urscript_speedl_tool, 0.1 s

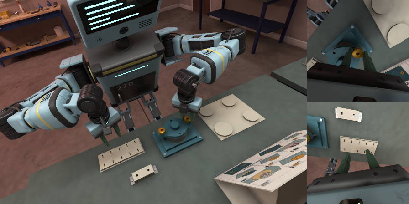R -247 513 385, 0 100 0, -72 0 -69, 46. L 59 574 498, 0 100 0, 87 0 -49, 32. Base. Camera 676, -11 67 74, 99 16 0

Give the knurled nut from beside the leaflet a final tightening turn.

speedl(in_tool([0.000, 0.000, 0.000, 0.00, 0.00, 0.00]), a=5) # right
rq_move(148) # right
speedl(in_tool([0.000, 0.000, 0.000, 0.00, 0.00, -0.04]), a=5) # left
rq_move(149) # left
set_base([0.000, 0.000, 0.00])
